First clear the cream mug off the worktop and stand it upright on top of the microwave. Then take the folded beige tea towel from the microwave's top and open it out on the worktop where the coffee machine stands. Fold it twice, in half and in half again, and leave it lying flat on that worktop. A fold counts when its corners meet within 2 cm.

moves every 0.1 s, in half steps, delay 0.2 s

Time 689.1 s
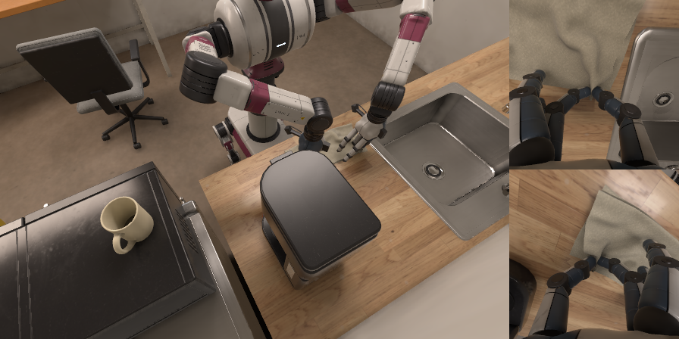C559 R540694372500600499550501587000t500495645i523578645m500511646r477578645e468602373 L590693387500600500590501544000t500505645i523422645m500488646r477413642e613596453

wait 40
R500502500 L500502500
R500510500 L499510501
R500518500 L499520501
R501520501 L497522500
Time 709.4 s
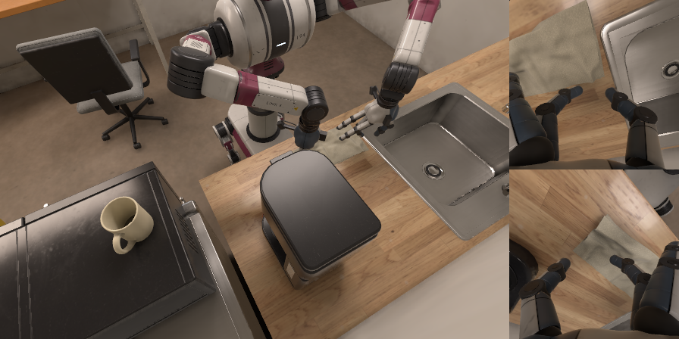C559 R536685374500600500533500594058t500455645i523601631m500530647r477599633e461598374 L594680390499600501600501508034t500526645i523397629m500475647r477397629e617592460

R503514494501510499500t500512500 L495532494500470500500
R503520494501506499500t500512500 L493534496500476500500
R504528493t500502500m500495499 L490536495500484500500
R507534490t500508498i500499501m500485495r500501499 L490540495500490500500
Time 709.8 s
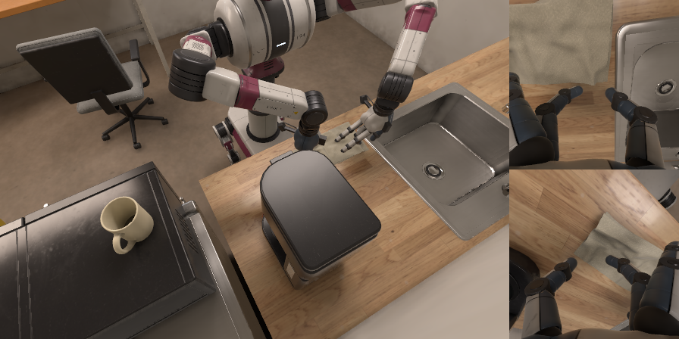C559 R536688373500600501540499592042t500466645i523601631m500525647r477599633e462600373 L592687389499600500595501532034t500526645i523397629m500475647r477397629e615594457

R507536490t500503499i500501499m500498499r500504497 L490540495500492500500
R506526492t500509498i500499500m500493498r500502498 L490530495500494500500
Rt500502501i500502498m500509503r500504496
R500502500i500503497m500507502
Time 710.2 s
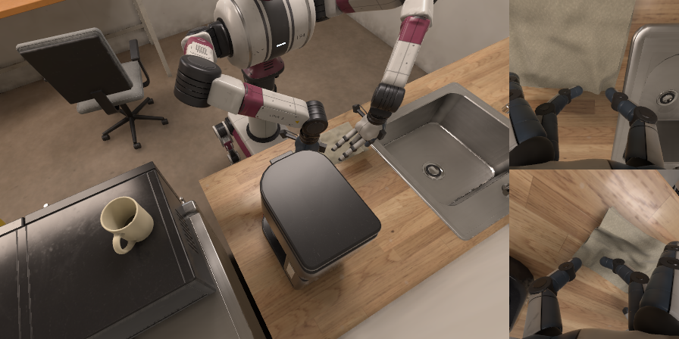C559 R537694371500600501540499591027t500472644i523601631m500516644r477598633e465603372 L591695388499600500592501539034t500526645i523397629m500475647r477397629e614597453

Ri500504496
hold
Ri500504496
Ri500504496
Ri500504496
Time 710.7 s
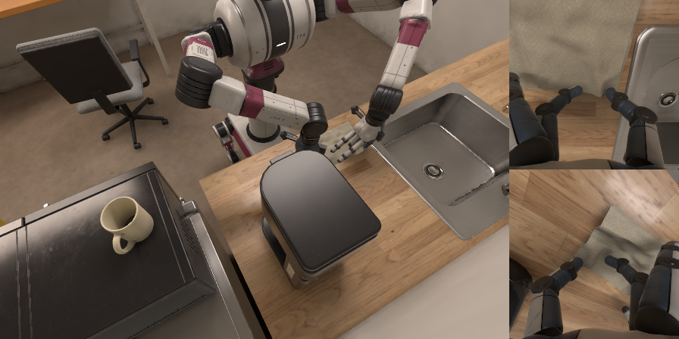C559 R537696370501600501540499591033t500474645i523598633m500524647r477602629e465604372 L590696388499600500592501540034t500526645i523397629m500475647r477397629e613598452

hold
hold
hold
Ri500504496
hold
hold
hold
Ri500504496
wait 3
R503508500500514500500i500504496 L501506501
R504516499500526500500 L501512504499500501500
R504520499499518501500 L500516503
R503516500500506500500t500505500i500505495m500496500e504514496 L500518500t500495500m500505500
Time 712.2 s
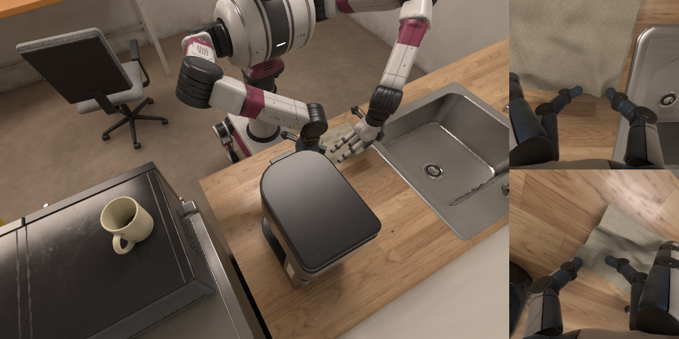C559 R538697370501600501547499588033t500474645i523598634m500525647r477602629e466604372 L590697388499600500592501540034t500526645i523397629m500475647r477397629e613598452

R501510501500502500500m500495500 L499512499m500506500
Rt500505500m500495500 L497508500t500495500
R503508503t500505500m500495500 L497508500t500495500m500506500
R503508503t500505500m500495500 L497508500t500495500m500506500
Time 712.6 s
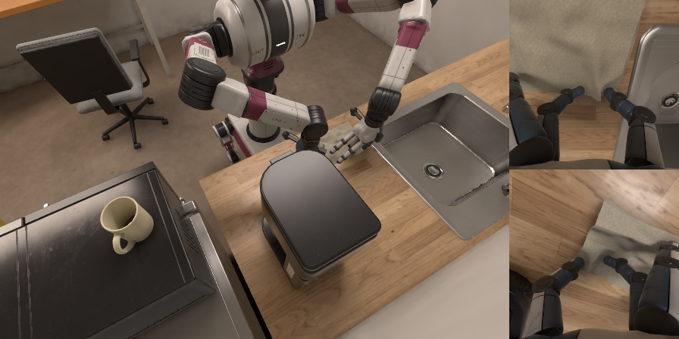C559 R538699371500600500552500586027t500476645i523598633m500521647r477602629e467605372 L590699388499600499592501540027t500523645i523397629m500479647r477397629e614599452

R503508503t500505500m500495500 L496508498
R503508503t500504500m500495500 L496508498t500496500m500506500
R503508503t500504500m500495500 L497508497t500496500m500505500
R501506504t500504500m500495500 L499508499t500496500m500505500
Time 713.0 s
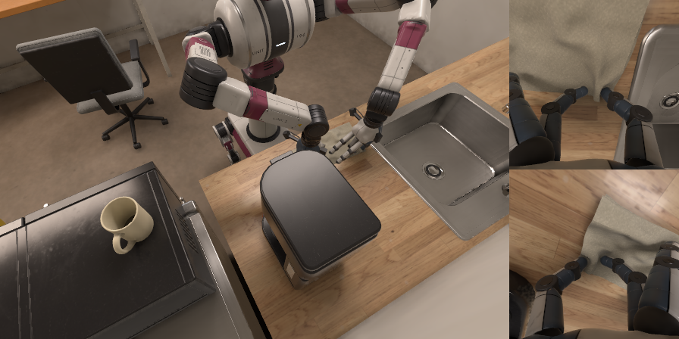C559 R539699371500600500552500585018t500481645i523598633m500517647r477602629e468605372 L589699388499600499592501540017t500519645i523397629m500484647r477397629e613599452

R501506504m500495500 L497508500t500496501m500505500
Rt500504501m500495500 L497508500t500496501m500505500
R503506503m500495500 L499508499t500496501m500505500
Rt500504501m500495500 L497508497t500496500m500506500
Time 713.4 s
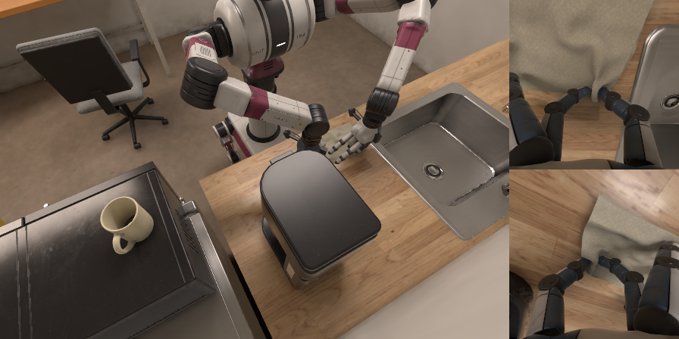C559 R539699372500600500552500585009t500485644i523598633m500512647r477602629e468605372 L588699387499600499592501540009t500515645i523397629m500488647r477397629e613599451

R503508503t500504501m500494500 L496508498t500495500m500506500
R501508504t500505500m500494499 Lt500495500m500506500
Rt500500499m500493499 L499510499t500497499m500506498
Rt500505498m500492497 Lt500490496i500504504m500515493r500504504
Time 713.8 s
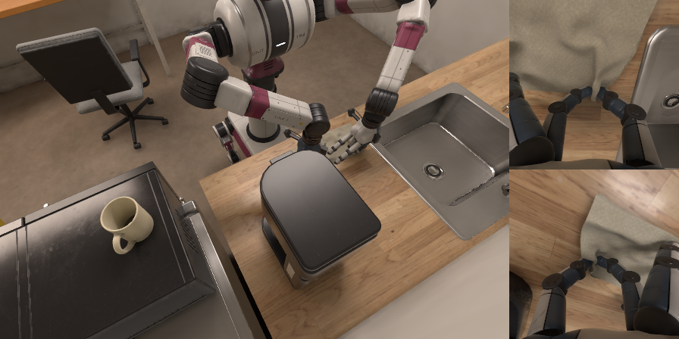C559 R540699372500600500552500585003t500488645i523598633m500509648r477602629e468605372 L587698387499600499592501540002t500512645i523397629m500491647r477397629e612599451

Rt500510496i500502498m500484493r500497503 L500510500t500484492i500506505m500524487r500506505
R500506500t500516493i500499501m500477487r500494505 L500506500t500483492i500506505m500526486r500506505
R497494503t500517492i500496503m500475486r500494505 L498496504i500506505r500506505
R494480508i500495504r500494505 L497480508i500506505r500506505
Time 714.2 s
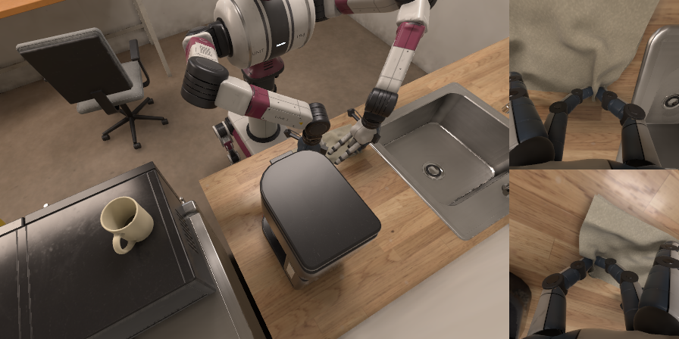C559 R540699373500600500552500586000t500489645i523598633m500507647r477602629e469605372 L587699387499600499592501540000t500510645i523400631m500493647r477400631e612599451

R488456519i500495504r500494505 L492454521i500507505r500507505
R481436532i500495504r500493505 L485432534i500507505r500506504
R478422540r500493505e463456513 L478418543
R476416545r500493504 L476412545i500505503r500505503
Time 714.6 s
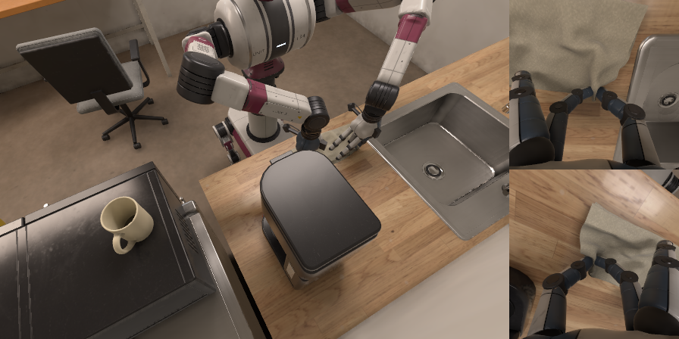C559 R538692376500600500552500586000t500489645i523592638m500507647r477594636e467601373 L586692390499600499592501540000t500510645i523409638m500493647r477409638e613595453

R478414540r500493504 L479408542i500503502r500506503
R481414538r500494503 L481408538
R485420531r500494503 L486414529i500502501r500505502
R488428522r500495503e477472516 L488424522i500501500r500505502
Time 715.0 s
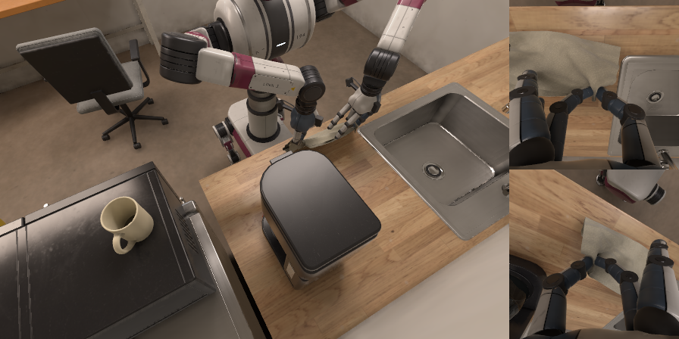C559 R533674385501600500552500586000t500489645i523588641m500507647r477586641e459591377 L581673399499600499592502540000t500510645i523413641m500493647r477415642e613583464

R493442513r500495502 L491440514i500501500r500505502
R496458507 L496456507i500502501r500504502
R498478504 L499476501i500504502
Rr500499500 L500492500
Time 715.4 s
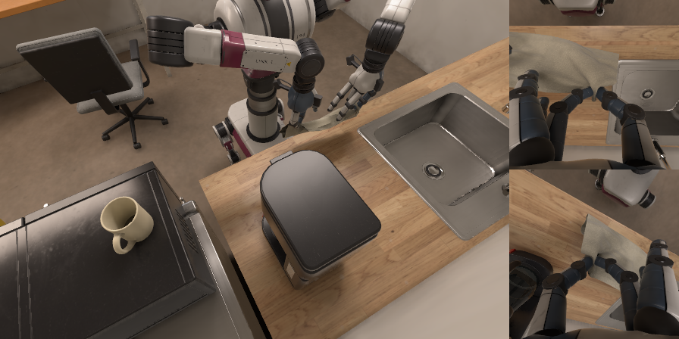C559 R531660389501600500552500586000t500489645i523587641m500507647r477579645e454584381 L579658403499600499592501540000t500510645i523415642m500493647r477421644e612576472

R501500499
Li500503501
hold
Li500503501
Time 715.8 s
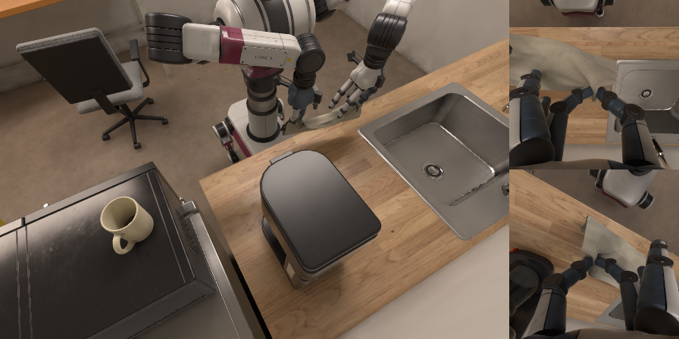C559 R531658389500600501552499586000t500489645i523587641m500507647r477578645e453582382 L579656404499600500592501540000t500510645i523419644m500493647r477422645e611575473

hold
hold
hold
hold
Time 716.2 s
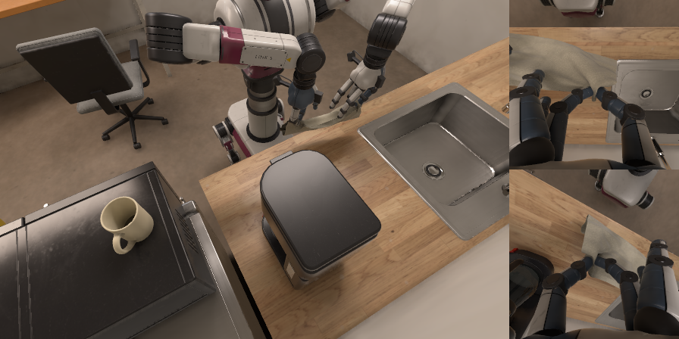C559 R531658389500600501552499586000t500489645i523587641m500507647r477577645e453582382 L579656404499600500592501540000t500510645i523422645m500493647r477422645e611575473

hold
hold
hold
hold
R487490521 L491490522
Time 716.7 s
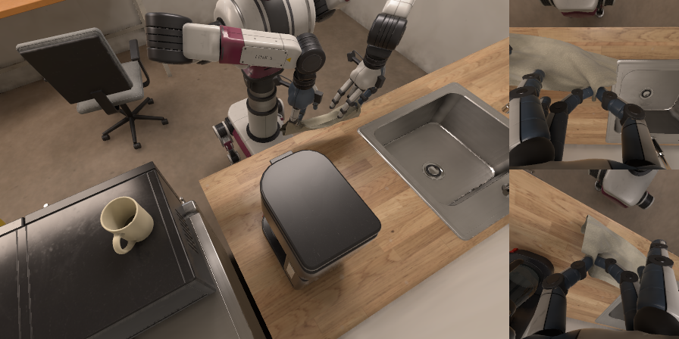C559 R531658389500600501552499586000t500489645i523587641m500507647r477577645e453582382 L579656404499600500592501540000t500510645i523422645m500493647r477422645e611575473

R481480529 L486480532
R505476485 L509476486
R534482434e526516489 L536482433
R524496453 L525496454
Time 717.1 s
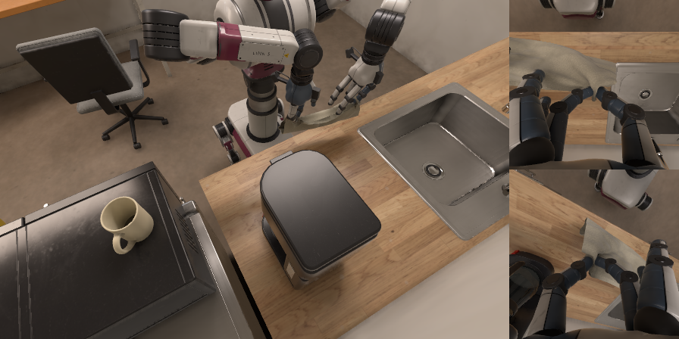C559 R529656392500600500552500586000t500489645i523587641m500507647r477577645e451581383 L578654407499600499592501540000t500510645i523422645m500493647r477422645e612573476

R491498517 L491498517
R457480585 L455480584
R449478595 L449478595
R507504485e507508493 L509504486
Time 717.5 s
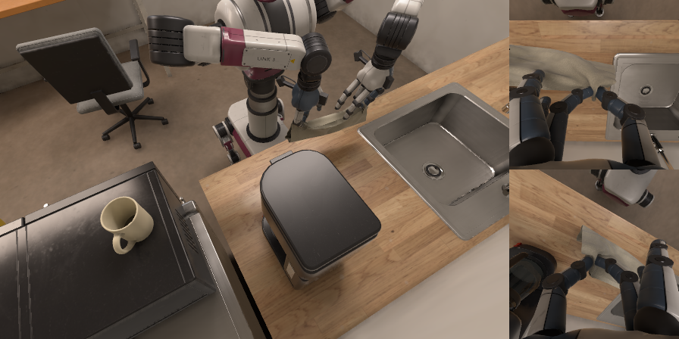C559 R532654386500600501552499586000t500489645i523587641m500507647r477578645e453582383 L581652401498600500592501540000t500510645i523422645m500493647r477422645e611574473

R572530366e558550462 L572530366
R552530398 L554530400
R487504521 L488502522
R442470613 L442468613e508464572
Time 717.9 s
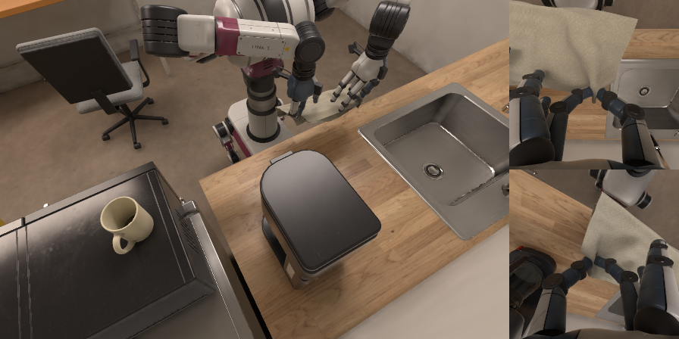C559 R533653385500600500552499586000t500489645i523587641m500507647r477578645e454583382 L582651399499600499592501540000t500510645i523422645m500493647r477422645e610575471

R437468617 L439468619e506466574
R502504496 L502504496e503502500
R570532370 L569532369e495546414
R552530398 L554532400
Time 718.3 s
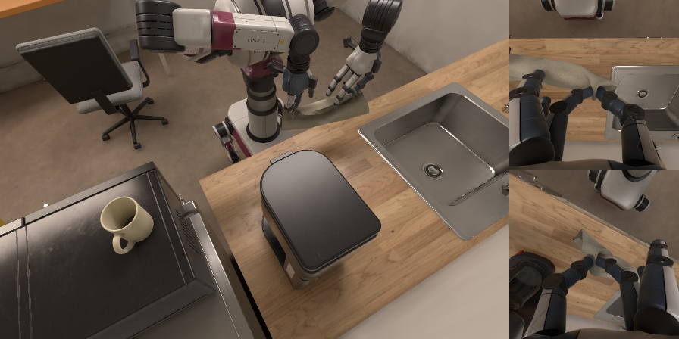C559 R526651398501600499552500586000t500489645i523587641m500507647r477578645e449578385 L575648413499600498592501540000t500510645i523422645m500493647r477422645e611571481

R491508508 L495510513
R466486563 L469486563
R479492539 L481490538
hold
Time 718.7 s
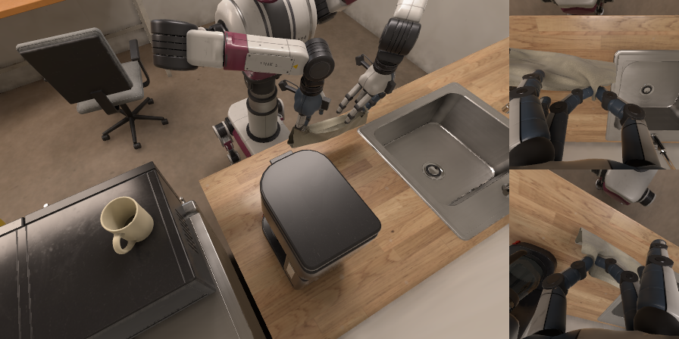C559 R533655384500600502552499586000t500489645i523587641m500507647r477578645e454583382 L582653399498600501592501540000t500510645i523422645m500493647r477422645e611576472

hold
hold
hold
hold
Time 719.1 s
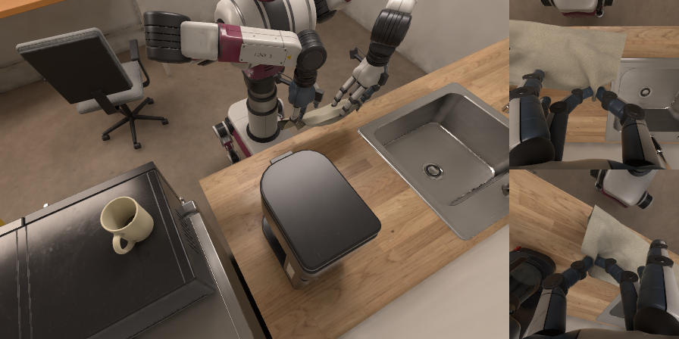C559 R531655388500600501552499586000t500489645i523587641m500507647r477578645e452581383 L580653403499600500592501540000t500510645i523422645m500493647r477422645e611574474

R503504494
hold
hold
hold
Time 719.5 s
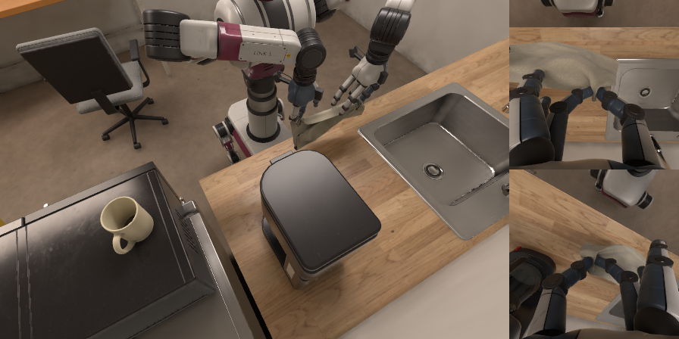C559 R531655388500600501552499586000t500489645i523587641m500507647r477578645e452581383 L580652403499600500592501540000t500510645i523422645m500493647r477422645e611574474

hold
hold
hold
R499498501
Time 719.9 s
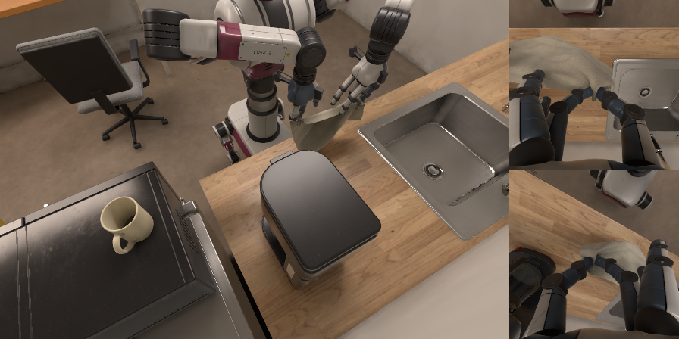C559 R530654389500600501552499586000t500489645i523587641m500507647r477578645e452581383 L579652404499600500592501540000t500510645i523422645m500493647r477422645e611574475

hold
hold
hold
hold
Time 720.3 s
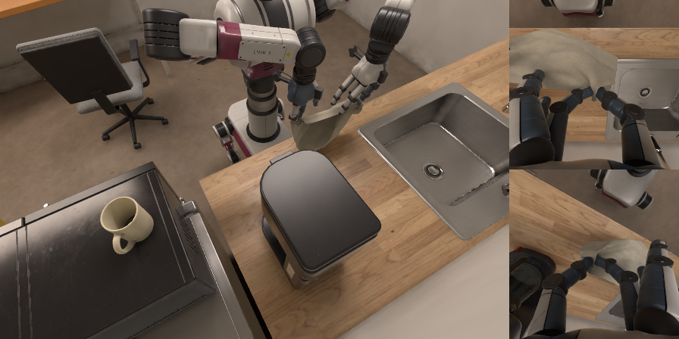C559 R530654389500600501552499586000t500489645i523587641m500507647r477578645e452581383 L579652404499600500592501540000t500510645i523422645m500493647r477422645e611574475

hold
hold
hold
hold
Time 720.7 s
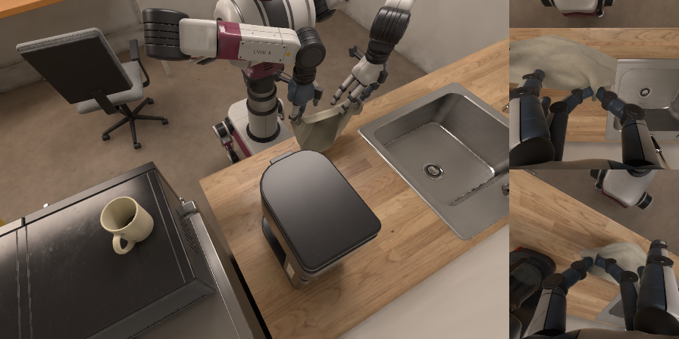C559 R530654389500600501552499586000t500489645i523587641m500507647r477578645e452581383 L579652404499600500592501540000t500510645i523422645m500493647r477422645e611574475

hold
hold
hold
hold
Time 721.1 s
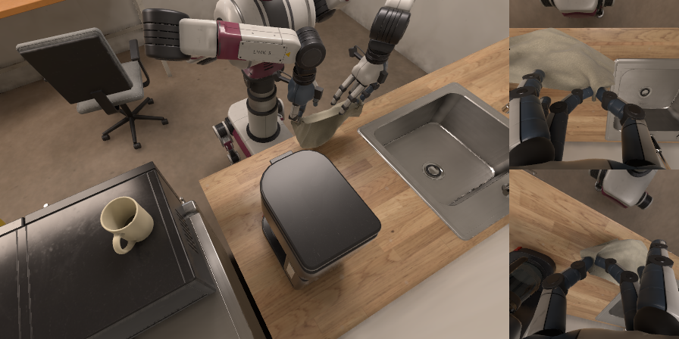C559 R530654389500600501552499586000t500489645i523587641m500507647r477578645e452581383 L579652404499600500592501540000t500510645i523422645m500493647r477422645e611574475

hold
hold
hold
hold
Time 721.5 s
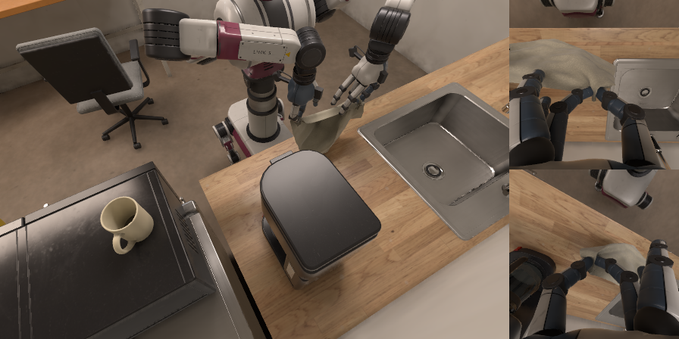C559 R530654389500600501552499586000t500489645i523587641m500507647r477578645e452581383 L579652404499600500592501540000t500510645i523422645m500493647r477422645e611574475

hold
hold
hold
hold
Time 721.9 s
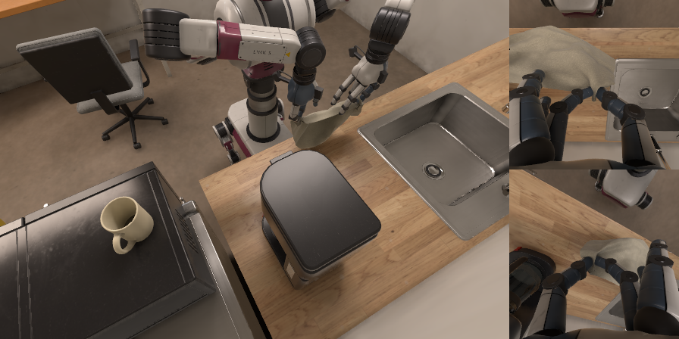C559 R530654389500600501552499586000t500489645i523587641m500507647r477578645e452581383 L579652404499600500592501540000t500510645i523422645m500493647r477422645e611574475

hold
hold
hold
hold
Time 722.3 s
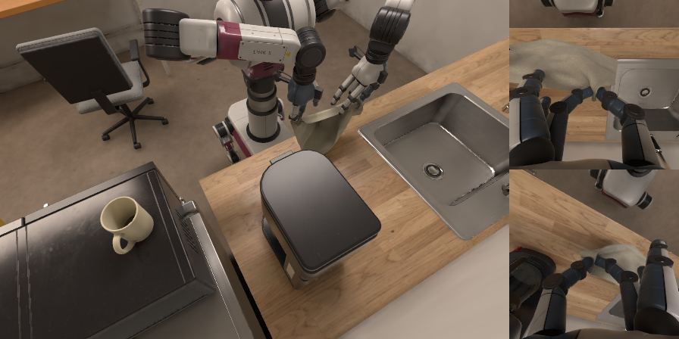C559 R530654389500600501552499586000t500489645i523587641m500507647r477578645e452581383 L579652404499600500592501540000t500510645i523422645m500493647r477422645e611574475

hold
hold
hold
hold
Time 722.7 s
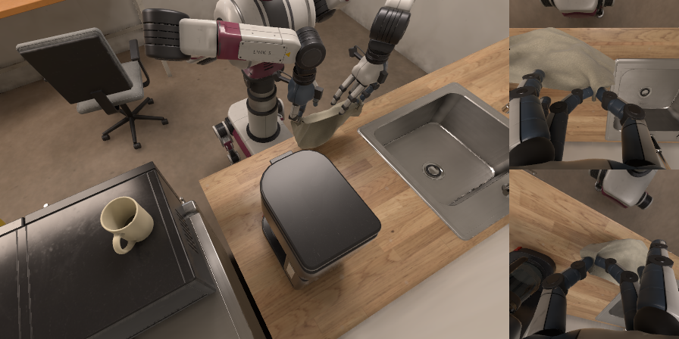C559 R530654389500600501552499586000t500489645i523587641m500507647r477578645e452581383 L579652404499600500592501540000t500510645i523422645m500493647r477422645e611574475

hold
hold
hold
hold
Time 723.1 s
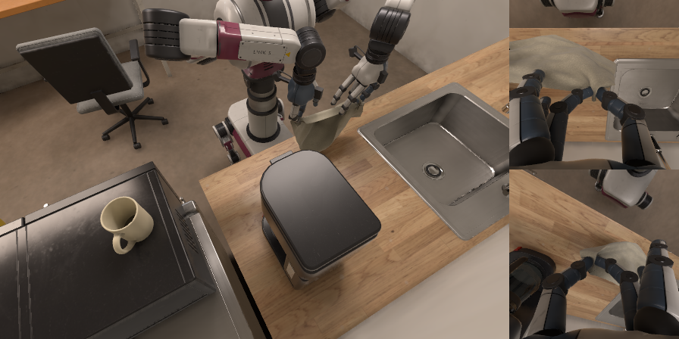C559 R530654389500600501552499586000t500489645i523587641m500507647r477578645e452581383 L579652404499600500592501540000t500510645i523422645m500493647r477422645e611574475

hold
hold
hold
hold
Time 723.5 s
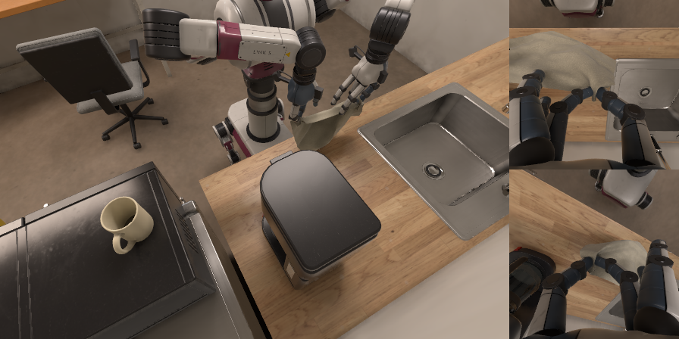C559 R530654389500600501552499586000t500489645i523587641m500507647r477578645e452581383 L579652404499600500592501540000t500510645i523422645m500493647r477422645e611574475

hold
hold
hold
hold
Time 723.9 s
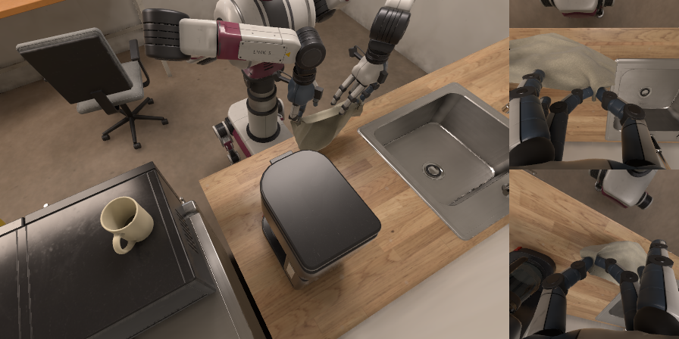C559 R530654389500600501552499586000t500490645i523587641m500507647r477578645e452581383 L579652404499600500592501540000t500510645i523422645m500493647r477422645e611574475

hold
hold
hold
hold
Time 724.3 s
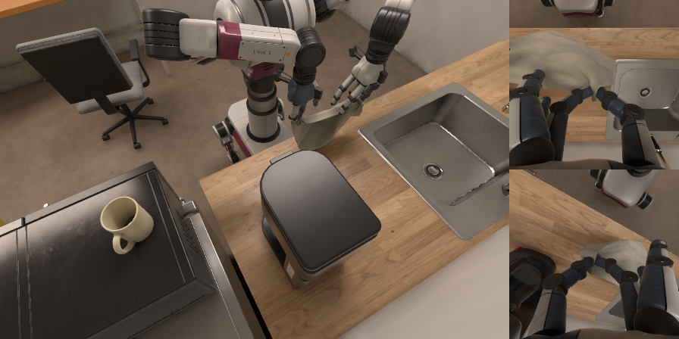C559 R530654389500600501552499586000t500490645i523587641m500507647r477578645e452581383 L579652404499600500592501540000t500510645i523422645m500493647r477422645e611574475

hold
hold
hold
hold
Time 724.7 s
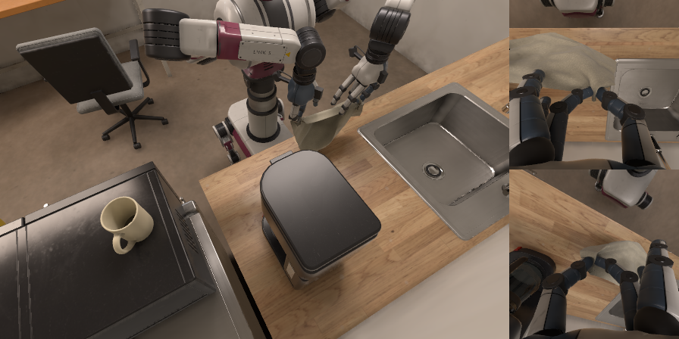C559 R530654389500600501552499586000t500490645i523587641m500507647r477578645e452581383 L579652404499600500592501540000t500510645i523422645m500493647r477422645e611574475

hold
hold
hold
hold
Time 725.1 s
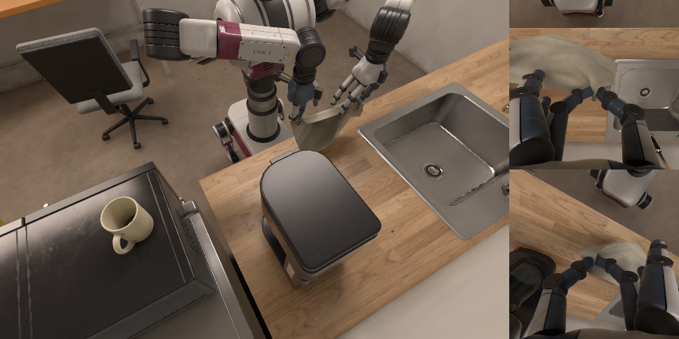C559 R530654389500600501552499586000t500490645i523587641m500507647r477578645e452581383 L579652404499600500592501540000t500510645i523422645m500493647r477422645e611574475

hold
hold
hold
hold
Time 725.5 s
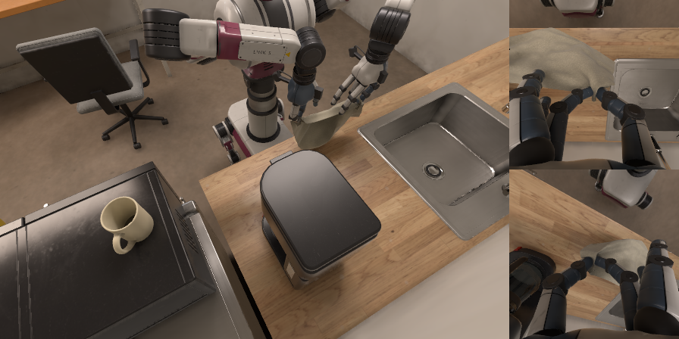C559 R530654389500600501552499586000t500490645i523587641m500507647r477578645e452581383 L579652404499600500592501540000t500510645i523422645m500493647r477422645e611574475

hold
hold
R481504532500498500500 L478506535500496500500
R460512563500494500500e470492506 L457514571500494500500
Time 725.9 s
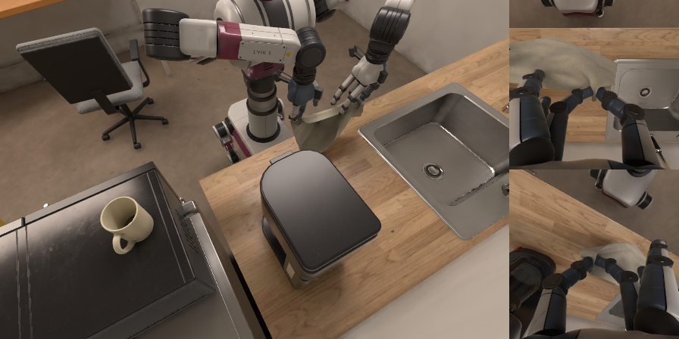C559 R530654389500600501552499586000t500490645i523587641m500507647r477578645e452581383 L579652404499600500592501540000t500510645i523422645m500493647r477422645e611574475

R450520578500492500500e469494505 L445522588500494500500
R453530572500494500500e476496504 L448532582500494500500
R459544561501496501500 L457546568501494501500
R465554550503496500500 L463554557501496501500
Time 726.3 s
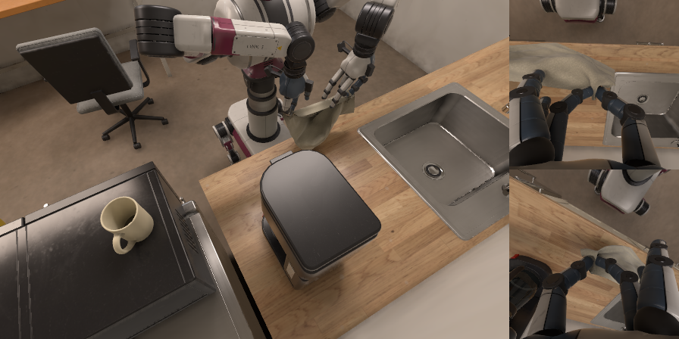C559 R523656400500600500548500587000t500490645i523587641m500507647r477578645e448580384 L572655416499600499590501543000t500510645i523422645m500493647r477422645e611570481

R474562533 L472562540501496501500
R484566515500498500500 L484566518
R503558486 L503558489
R521542461e516532476 L519542462e508526459
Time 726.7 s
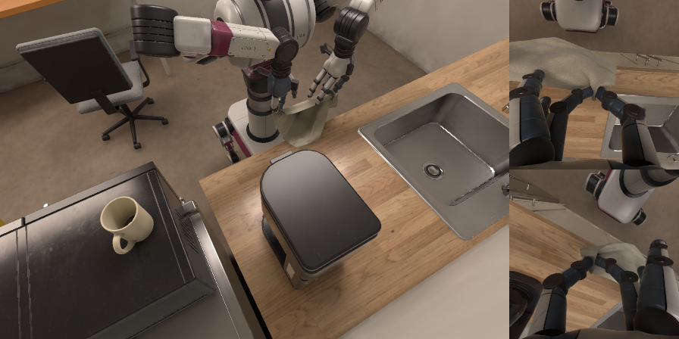C559 R516668411501600500546499589000t500490645i523587641m500507647r477578645e447580384 L564666428499600499589501546000t500510645i523422645m500493647r477422645e608568482

R527526447 L528528446e512530464
R530520441 L531520440e509530466
R531520440500500500500 L533520441e507528466
R533524441 L531524443e505530465
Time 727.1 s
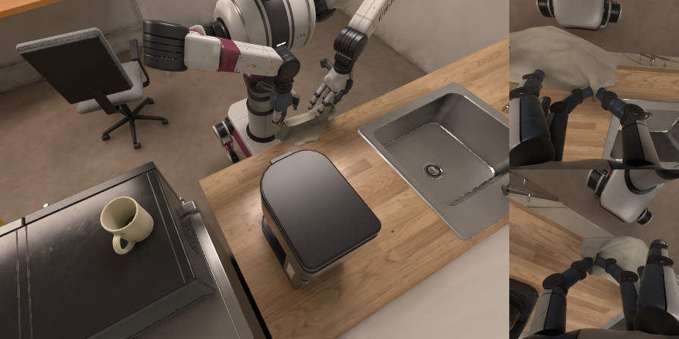C559 R519677404500600500546500589000t500490645i523587641m500507647r477578645e451586380 L567676422498600500588501547000t500510645i523422645m500493647r477422645e609573473

R531526443 L530530444e504532463
R528528443 L530532444499500499500e504534463
R528528446 L530528444
R530528447 L528528446
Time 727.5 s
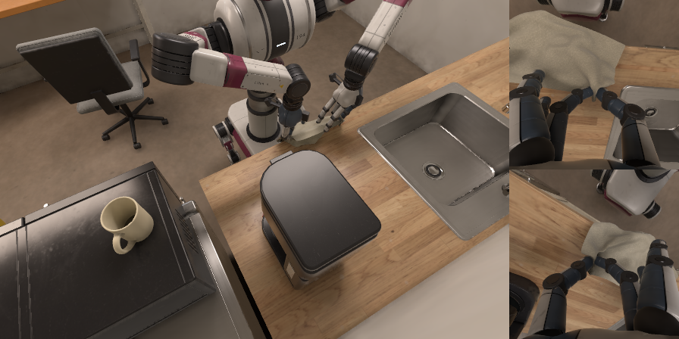C559 R526682392500600501546499589000t500490645i523587641m500507647r477578645e455592376 L573681409498600500588501547000t500510645i523422645m500493647r477422645e610580465

R528526448 L528526448
R527524450 L528526448
R525522451 L525524451
R525518451 L524522453
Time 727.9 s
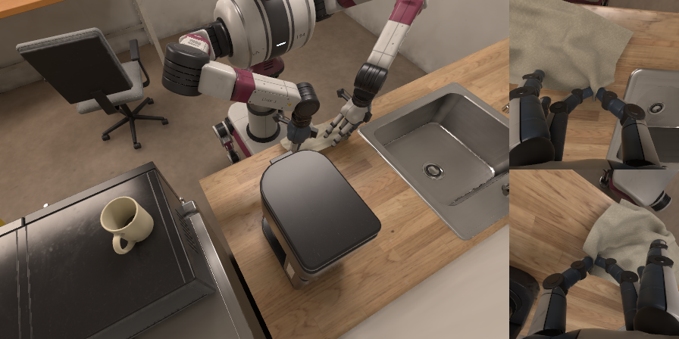C559 R532688380500600501546499589000t500490645i523587641m500507647r477578645e460597374 L580687398499600500588501547000t500510645i523422645m500493647r477422645e611587458

R522516457e516524493 L522518457
R519512465e516524493 L519516465
R510506479 L510510479
hold
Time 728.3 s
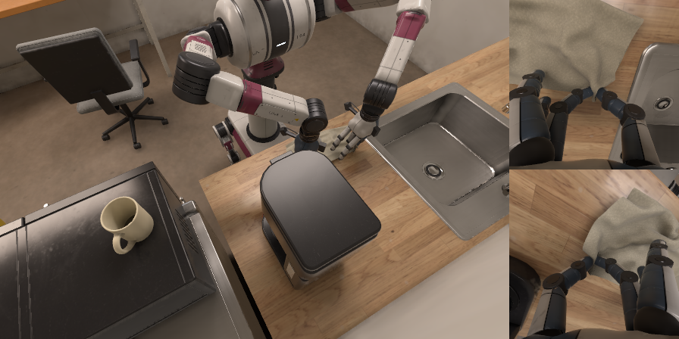C559 R537692371500600501546499589000t500490645i523587641m500507647r477578645e464602372 L584692388499600500588501547000t500510645i523422645m500493647r477422645e610594452

hold
hold
hold
hold
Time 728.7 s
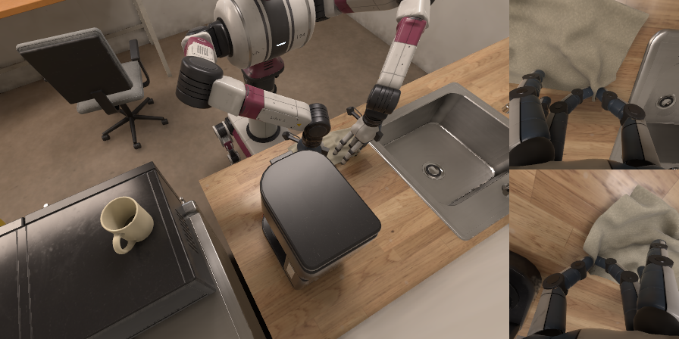C559 R538693367500600501546499589000t500490645i523587641m500507647r477578645e465604372 L586693385499600500588501547000t500510645i523422645m500493647r477422645e610596450

R500500500
hold
R501502499
hold
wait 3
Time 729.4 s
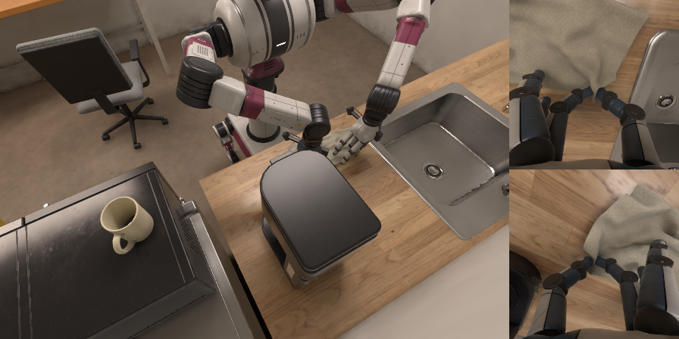C559 R539694367500600500546500589000t500490645i523587641m500507647r477578645e466604372 L586693385499600499588501547000t500510645i523422645m500493647r477422645e610596451

hold
hold
hold
hold
hold
hold
hold
hold
hold
hold
hold
hold
hold
hold
hold
hold
hold
hold
Rm500475486
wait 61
R500508500t500519491m500471483 L500510500t500481490m500529483
R500518500t500523487m500465476 L500520500t500476487m500535477
R500520500t500524487m500464475 L500522500t500475486m500536475
